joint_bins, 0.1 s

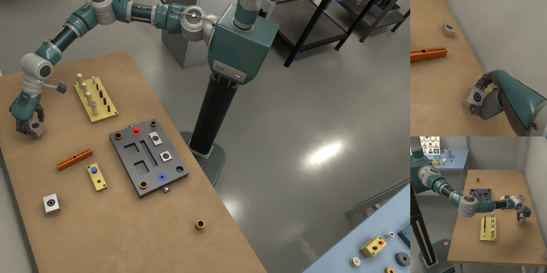R joints 61 79 -75 74 94 -38 -9, 550 -534 54, 0 1 -100, 100 0 0, 38, tips 15 20 124, 24 73 126, 6 73 125, -10 40 59, -21 40 54. Torso joints 730. Base. Camera 934 80 980, -58 -4 -81, -37 91 21

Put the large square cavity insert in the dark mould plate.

131 132 128 147 107 121 160 62 128 128 128 128 128 128 128 128 128 128 128 128 128 128 128 128 128 128 128
